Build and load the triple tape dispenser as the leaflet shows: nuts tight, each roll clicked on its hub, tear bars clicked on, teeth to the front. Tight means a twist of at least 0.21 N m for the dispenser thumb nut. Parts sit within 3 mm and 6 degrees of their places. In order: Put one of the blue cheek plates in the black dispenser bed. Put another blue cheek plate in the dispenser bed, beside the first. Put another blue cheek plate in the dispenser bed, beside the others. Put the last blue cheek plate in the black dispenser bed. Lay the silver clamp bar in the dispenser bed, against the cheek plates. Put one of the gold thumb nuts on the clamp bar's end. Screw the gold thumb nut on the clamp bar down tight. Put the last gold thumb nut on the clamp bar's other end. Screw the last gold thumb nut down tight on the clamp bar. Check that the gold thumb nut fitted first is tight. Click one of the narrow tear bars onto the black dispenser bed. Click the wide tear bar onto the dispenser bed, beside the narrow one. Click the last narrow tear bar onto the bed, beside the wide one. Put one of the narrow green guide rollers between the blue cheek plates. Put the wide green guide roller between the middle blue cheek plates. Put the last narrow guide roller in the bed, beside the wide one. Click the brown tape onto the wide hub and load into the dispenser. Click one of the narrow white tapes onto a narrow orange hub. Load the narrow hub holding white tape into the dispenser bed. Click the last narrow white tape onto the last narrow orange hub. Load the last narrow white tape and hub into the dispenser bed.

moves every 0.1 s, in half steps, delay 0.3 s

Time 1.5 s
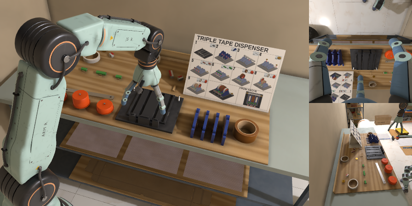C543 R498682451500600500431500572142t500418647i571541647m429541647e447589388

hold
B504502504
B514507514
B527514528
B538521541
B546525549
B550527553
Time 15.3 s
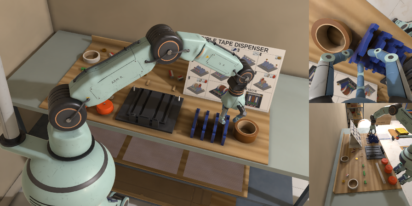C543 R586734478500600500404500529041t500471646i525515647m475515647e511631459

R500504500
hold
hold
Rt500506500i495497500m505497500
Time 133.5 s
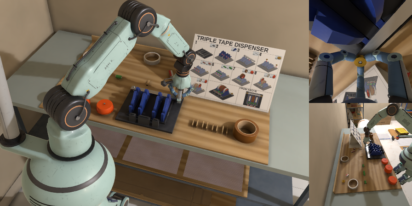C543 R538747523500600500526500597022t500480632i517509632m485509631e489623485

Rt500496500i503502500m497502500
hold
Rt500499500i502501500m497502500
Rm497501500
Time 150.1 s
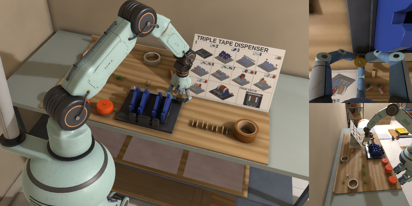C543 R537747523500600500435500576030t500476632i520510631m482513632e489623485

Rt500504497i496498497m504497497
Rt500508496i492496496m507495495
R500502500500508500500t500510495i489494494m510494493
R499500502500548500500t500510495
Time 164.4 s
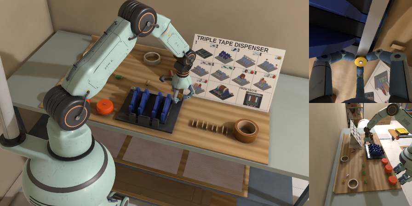C543 R538747523500600500552500585030t500476632i521512632m481510632e489623485

R498500499500390500500
R498500499500388500500t500500501i499500501m498502501
R500500500500396500500t500499501i500500501m499502500
R500500500500432500500
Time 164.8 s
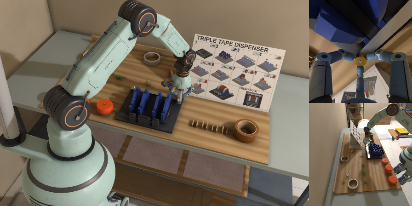C543 R538747523500600500502500600031t500476632i522512632m481510632e489623485

R500500500500474500500
hold
hold
Rt500505500i496497500m504498500
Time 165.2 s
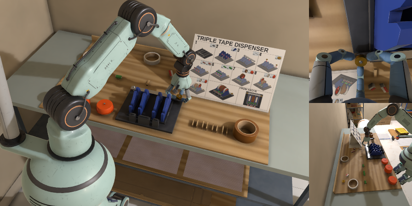C543 R537747523500600500437500577033t500476632i521512632m479512632e489623485

hold
Rt500505500i496497500m504498500
Rt500503500i501500500m504497500
Rt500498500i501500500m504497500
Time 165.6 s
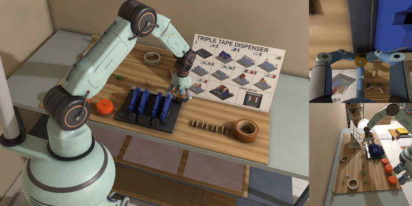C543 R537747523500600500435500576030t500478633i520511633m480512632e489623485

Rt500499500i499500500m500499500
Rt500504497i491495495m506496496
Rt500509495i486492492m511493492
Ri488493493m510494493
R500500500500502500500t500509495i487492491m512493491
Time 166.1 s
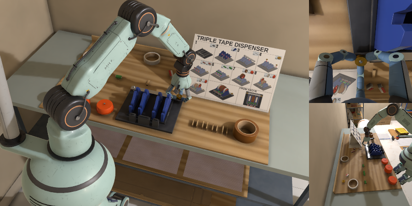C543 R537747523500600500435500576026t500479633i519511633m484509633e489623485

R500500500500520500500t500510494i485491490m514492490
R500500500500542500500
R503498499500554500500i486492490m512492491
R503498499500554500500i486492491
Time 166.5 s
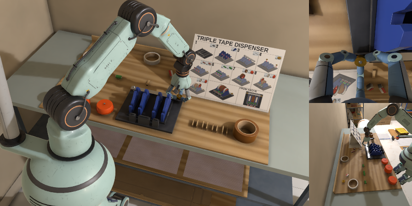C543 R537747523500600500437500578021t500481632i517510632m485509631e489623485

R501498498500554500500i485491490m512491491
R503498499500554500500t500511493i483490488m514490489
R502498501500554500500t500513492i482489486m516489487
R502498501500554500500t500514491i481489485m517489486
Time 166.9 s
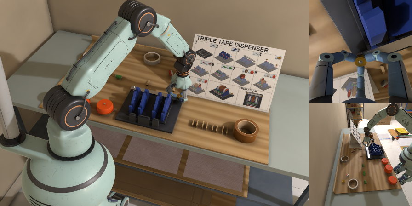C543 R537747523500600500472500596021t500481632i517510632m486509631e489623485

R502498501500554500500m516489486
R503498499501554498500t500512492i482491487m514490488
R500498500501554498500t500514491i480490485m515488487
R502498501502552501500
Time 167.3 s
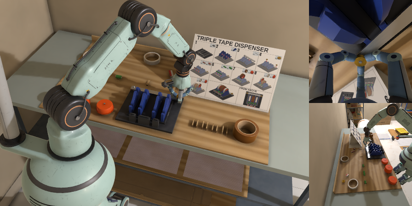C543 R537747523500600499513501599020t500481632i517509632m487509631e489623485

R502498501502532501500t500513492i482490487m514489488
Rt500510493i486492490m511491491
Rt500512492i484491488m513490489
R502498501500500500500t500514491i482490486m515489487
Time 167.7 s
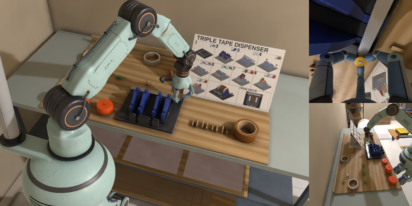C543 R538747523500600500549500587020t500481632i516509632m486509631e489623485

Ri481490486m516489487
Rt500512493i484492489m513491490
Rt500505498i493497497m505496497
Rt500499500i501500500m499500500
Rt500497500i502501500m498501500
Rt500496499i503502499m497502499
hold
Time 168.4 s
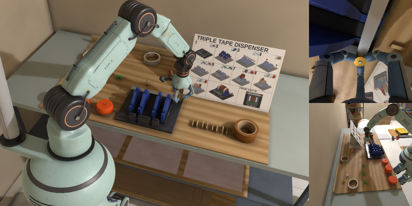C543 R538747523500600500551500586021t500481632i517509632m486508631e489623485

Rm498501500
Ri501501500m497502500
R498500499500494500500t500500501i501501501m497502501
R498500499500458500500m497501501
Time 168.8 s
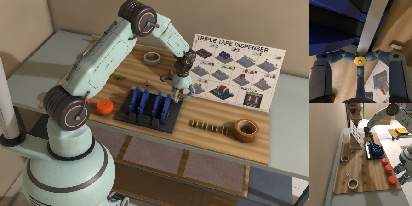C543 R538747524500600500551500586028t500476632i520511632m483510631e489623485

R500500500500418500500t500500501m498501501
R500500500500398500500
R498500499498392499500
R498500499498392499500
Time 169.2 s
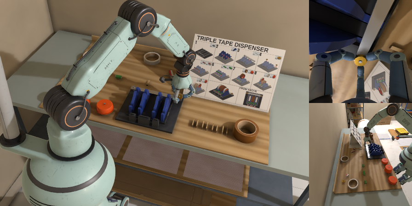C543 R538747523500600500539500592032t500476632i521512632m480512632e489623485

R497500501500398500500
R500500500500432500500
R500500500
hold
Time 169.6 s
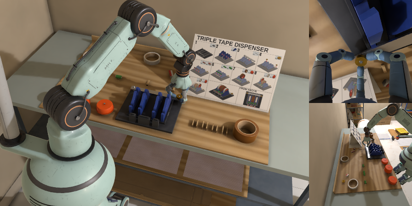C543 R537747523501600500461500592032t500476633i521512632m479512632e489623485

R500500500500500500500
hold
hold
Rt500505500i496498500m503498500
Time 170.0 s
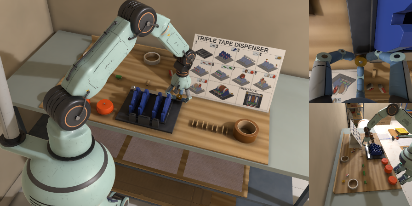C543 R537747523501600500435500576032t500476633i521512632m479512632e489623485

hold
Rt500505500i496498500m504498500
Rt500504500i498499500m504498500
Rt500498500i501500500m504498501
Rt500500499i497498498m502499499
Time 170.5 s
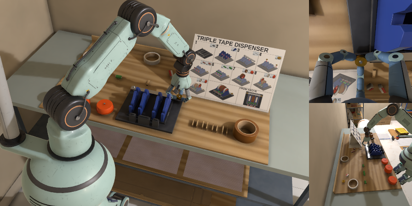C543 R537747523501600500436500576026t500480633i518510633m482511632e489623485

Rt500507495i489493493m509494493
Rt500512493i484491489m514492489
hold
R500498500500502500500i485492490
R500498500500522500500
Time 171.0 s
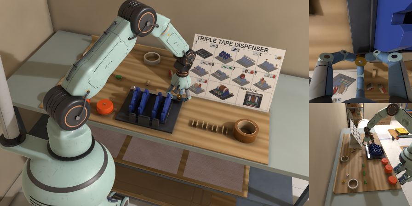C543 R537747523501600500436500576022t500481632i517509632m484509632e489623485

R500498500500542500500
R500500500500552500500
R499500502500554500500
R499500502500554500500
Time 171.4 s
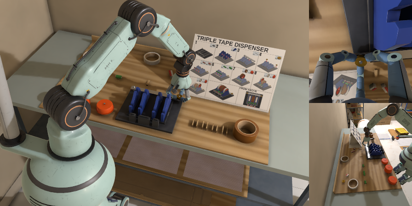C543 R537747523500600500444500583021t500482632i517509632m485509631e489623485

R502500501500554500500t500511493i483491488m515493490
R502500501500554500500t500512492i481490486m516492488
R501500503501554498500t500514492i479489485m518491487
R501500503501554498500t500514491i479489484
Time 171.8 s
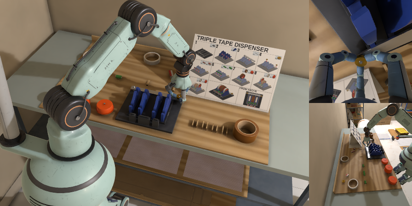C543 R537747523500600499482501598021t500482632i517509632m485508631e489623485

R502498501502554501500
R502498501502554501500
R501500503500552500500
R501500503500532500500
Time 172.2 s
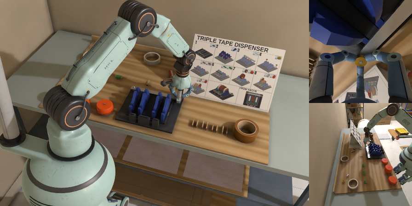C543 R538747523501600500523500597020t500482632i517509632m485508631e489623485

R501498503500512500500
hold
hold
R500500500500500500500
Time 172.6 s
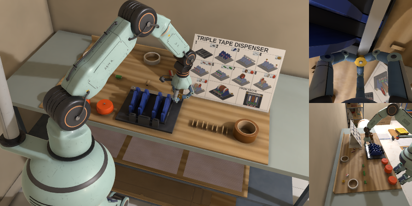C543 R538747523500600500551500586020t500482632i517509632m485508631e489623485

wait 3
Rt500509494i485492490m513495492
Rt500502499i496498499m503498499
Rt500498500i501500500m499500500
Rt500497500i503502500m497501500
Rt500496500i503502500m497502500
hold
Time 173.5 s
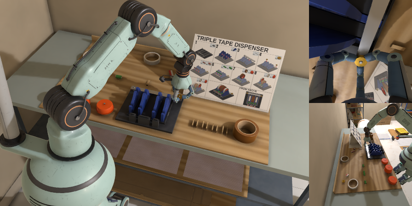C543 R538747523500600500552500586021t500482632i517509632m485508631e489623485

Rt500498500i502501500m498501500
Ri502501500
Ri502501500
hold
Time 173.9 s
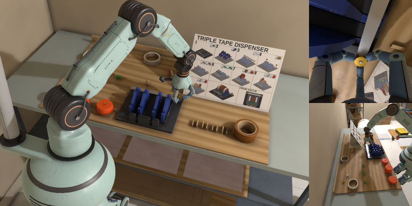C543 R538747523500600500552500586028t500477632i520511632m482510632e489623485

R500500500500486500500i501501500
R501498503501444498500
R501498503501408498500
R501498503500392500500i499500500m499501500
R499500502500390500500t500499500m499502500
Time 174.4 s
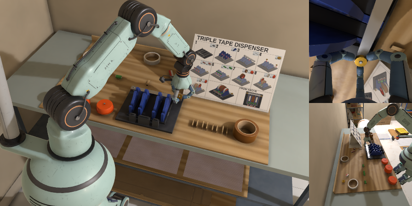C543 R538747523500600500543500590031t500477632i521512632m481510632e489623485

R498500499498390499500t500499501i499500501m499502501
R498500499498406499500i500500501m499501501
R500500500500448500500m499501501
R500500500500484500500
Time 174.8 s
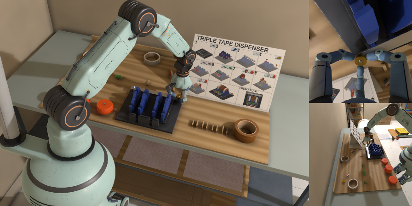C543 R537747523500600500465500594032t500476632i521512632m480511632e489623485

R500500500500498500500
hold
hold
Rt500505500i496497500m504497500
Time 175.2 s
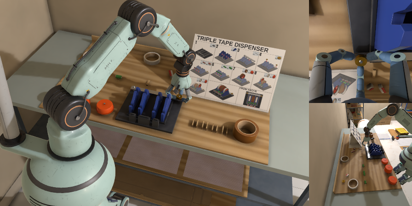C543 R537747523501600500435500576033t500475633i521512633m479512633e489623485

hold
Rt500505500i496497500m504497500
Rt500504500i500501500m505498500
Rt500498500i501501500m505498500
Rt500500499i498499499m502499499
Rt500506495i489493493m509495493
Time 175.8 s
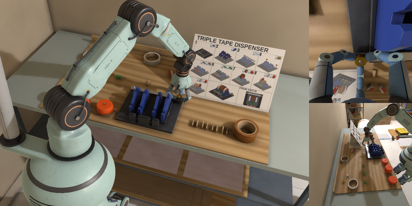C543 R537747523500600500436500576026t500480633i519511633m483510633e489623485

Rt500511493i484491490m513492489
hold
R500498500500506500500i485492490m514492490
R502498501500528500500
R502498501500546500500i486492491
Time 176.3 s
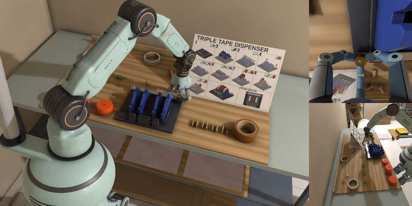C543 R537747523500600500436500576022t500481632i518510632m485509632e489623485

R502498501500552500500t500510494i485492490
R500498500500554500500m512492491
R500498500500554500500
R500498500500554500500
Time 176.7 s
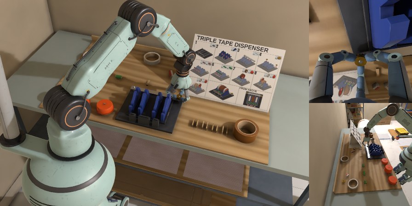C543 R537747523500600500451500587021t500481632i517510632m486509631e489623485

R500498500500554500500m511491491
R500498500501554498500
R500498500501554498500
R500498500502552501500
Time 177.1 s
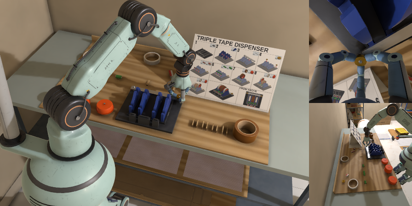C543 R537747523500600499491501600021t500481632i517510632m487509631e489623485

R503498499502552501500
R503498499500548500500
R502498501500528500500
Rt500512492i484491488m514490489
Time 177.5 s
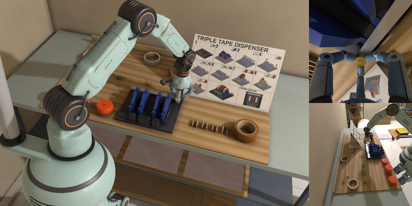C543 R538747523501600500531500595021t500481632i517510632m486508632e489623485

Rt500514491i482490486m516489487
Ri481489485m517489486
Rt500510494i487493491m511492491
Rt500502499i497498499m503498499
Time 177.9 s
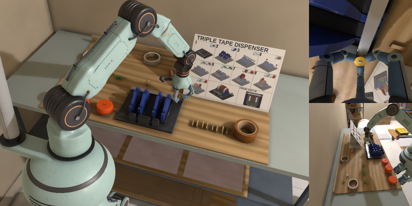C543 R538747523500600500552500586021t500481632i517510632m486508631e489623485

Rt500498500i501501500m499501500
R500498500t500497500i503502500m497502500
Rt500496499i503502499m496502499
hold
Rt500499500i501501500m497502500
Rm497502501
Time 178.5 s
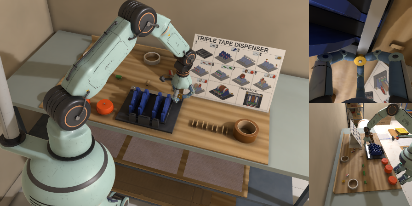C543 R538747523500600500551500586026t500478632i519511632m484509632e489623485

R500500500500486500500
R500500500500446500500i501500501m498501501
R500502500500408500500
R498502499498392499500
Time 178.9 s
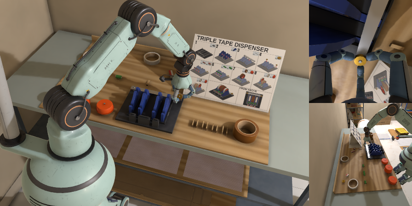C543 R538747523500600500550500586031t500476632i521512632m481511632e489623485

R498500499498392499500m499500500
R498500499500390500500
R498500499500406500500
R500500500500446500500
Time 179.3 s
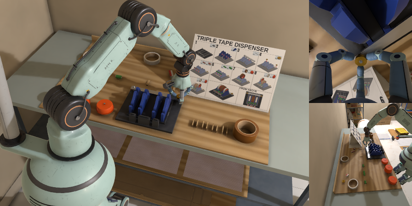C543 R537747523501600500484500599032t500476632i521512632m480512632e489623485

R500500500500484500500
hold
hold
Rt500505500i496498500m504498500
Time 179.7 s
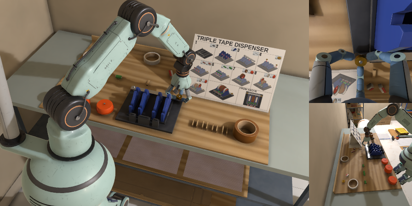C543 R537747523500600500436500576033t500476632i521512632m479512632e489623485

hold
R500498500i496498500m504498500
Rt500503500i496498500m504498500
Rt500498500i499500500m502499500
Rt500502498i495497496m505497496
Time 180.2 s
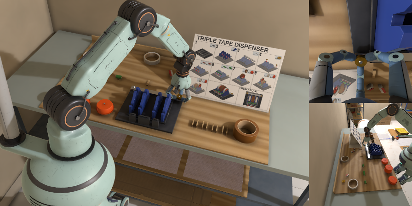C543 R537747523500600500436500576026t500480632i518511633m482511632e489623485

Rt500507495i488493492m511494492
Rt500512492i483490486m517490486
R500498500500512500500i483491488m516491488
R500498500500554500500t500510494
R502498501500592500500m515492489
R502496501500606500500
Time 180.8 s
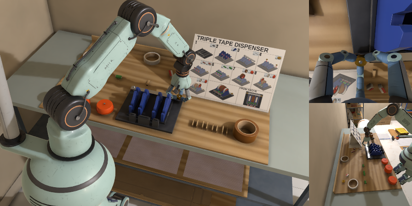C543 R537747523500600500436500577021t500482631i516509632m484509631e489622485

R502496501500610500500
R501498503500608500500
R501498503501594498500t500507496i489494493m510495494
R501498503501556498500t500502499i497499499m503499499
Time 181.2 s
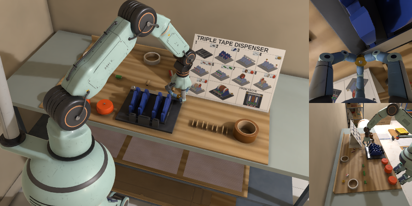C543 R537747523500600500488500599021t500482631i517509632m485508631e489623485

Rt500499500i501501500m499501500
R501498503502502501500t500497500i503502500m497502500
Rt500497499i503502499m497502499
Rt500498499
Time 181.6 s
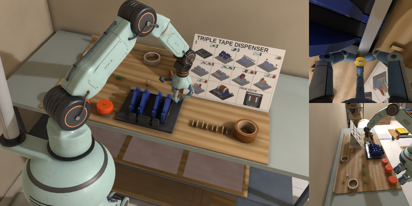C543 R538747523501600499550500586021t500481631i517508632m484508632e489623485

Ri501501500
hold
R500500500500486500500
R500500500500446500500
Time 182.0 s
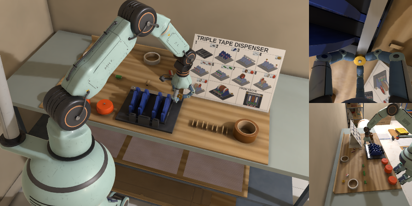C543 R538747524500600500551500586029t500477631i520510631m481510631e489623485

R499500497498408499500
R499500497498394499500t500500501m499501501
R500500500500392500500t500499501i501501500
R500500500500390500500t500499501m498502501
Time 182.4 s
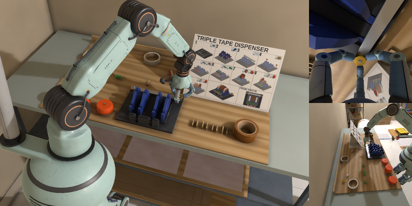C543 R538747524501600500526500597030t500477631i520511632m481510631e489623485

R498500499500406500500t500499501i501501501
R498500499500446500500m499501501
R500500500
hold
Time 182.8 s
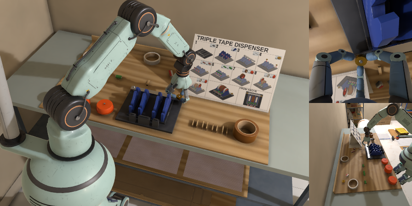C543 R537747523501600500448500585032t500476632i521512632m480511632e489622485

Rt500506500i495498500m504498500
hold
Ri495498500m505498500
Rt500501500i500500499m504497500
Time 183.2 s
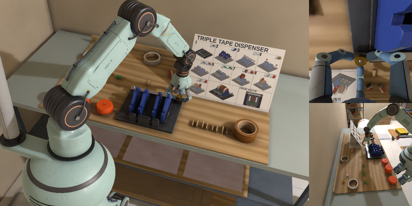C543 R537747523501600500435500576033t500475633i521512633m479512633e489622485

R500500500500512500500t500498500m504497500
R502500501500554500500t500502498i495497497m504497497
R502500501500592500500t500507495i488493493m509495493
R500500500500606500500t500510493i484491490m513492489
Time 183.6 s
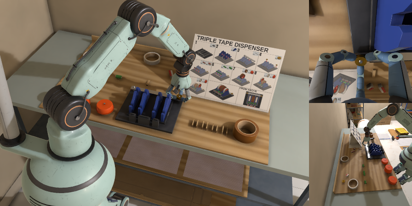C543 R537747523501600500436500577025t500480633i519511633m483510633e489622485

R501500498500610500500t500511494i484491490m514491489
R503498499500610500500t500511494i484491489m514490489
R503498499500596500500t500508496i489494493m510493493
R501498498502554501500t500502499i497498499m502498499
